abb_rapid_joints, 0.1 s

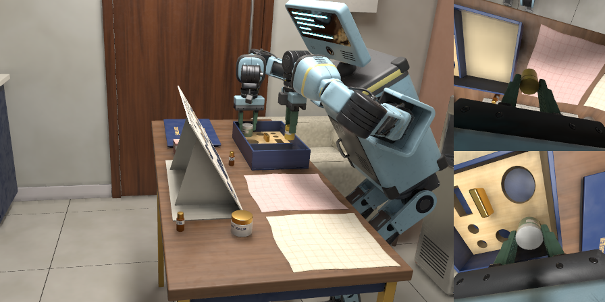R joints 137 37 -95 114 -78 89 -14, 455 -138 60, 0 0 -100, 100 -1 0, 42. L joints 142 47 -80 121 -65 104 -101, 395 189 162, 0 0 -100, 0 100 0, 31. Torso joints 324. Base. Camera 859 1498 589, -18 -92 -35, -98 18 4
T_ROB_R: MoveAbsJ [137.4,37.1,-94.7,113.7,-77.6,89.2,-13.6], vmax, fine, tool0;
T_ROB_R: g_MoveTo 42.5;
T_ROB_L: MoveAbsJ [142.5,46.7,-79.6,121.3,-64.9,103.6,-100.9], vmax, fine, tool0;
T_ROB_L: g_MoveTo 31.0;
Set_torso [323.5];
Set_base [0.0,0.0,0.0];

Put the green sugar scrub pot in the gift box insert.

T_ROB_R: MoveAbsJ [136.7,37.2,-95.0,114.0,-78.3,88.6,-13.4], vmax, fine, tool0;
T_ROB_R: g_MoveTo 32.5;
T_ROB_L: g_MoveTo 25.2;
Set_base [0.0,-0.1,0.0];
